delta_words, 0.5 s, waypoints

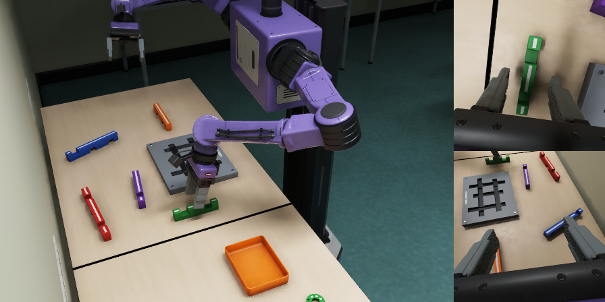R -360 676 1568, 11 58 -80, -95 -17 -26, 94. L -111 876 1056, -23 97 -10, -39 0 92, 56. Base. Camera 936, -1 57 82, 100 3 0

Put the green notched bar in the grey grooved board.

R right 0 L left 1 down 30 B500500500
